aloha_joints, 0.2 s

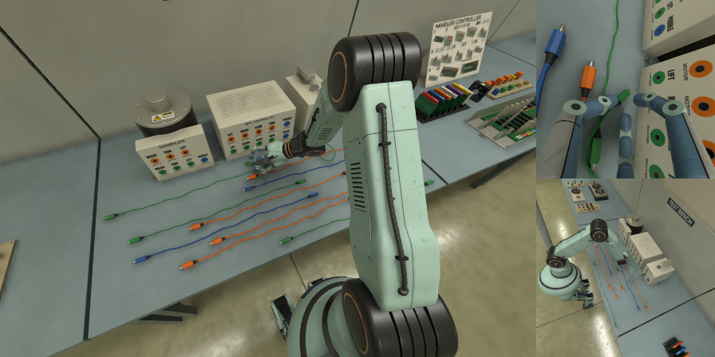R joints 16 40 111 -85 -48 88, 544 29 39, 49 62 -62, 87 -30 39, 27, tips 0 -22 146, 19 11 147, -19 11 146. Torso joints 280. Base. Head -22 55. Camera 39 183 670, 53 -21 -82, -38 -93 0
[0.271, 0.697, 1.940, -1.482, -0.844, 1.543, 0.19, 0.000, -0.022, 0.146, 0.019, 0.011, 0.147, -0.019, 0.011, 0.146, 0.280, 0.000, 0.000, 0.000, -0.385, 0.961]

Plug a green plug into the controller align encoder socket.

[0.255, 0.729, 1.924, -1.425, -0.869, 1.502, 0.19, 0.000, -0.022, 0.146, 0.018, 0.011, 0.146, -0.019, 0.010, 0.146, 0.280, 0.000, 0.000, 0.000, -0.385, 0.961]
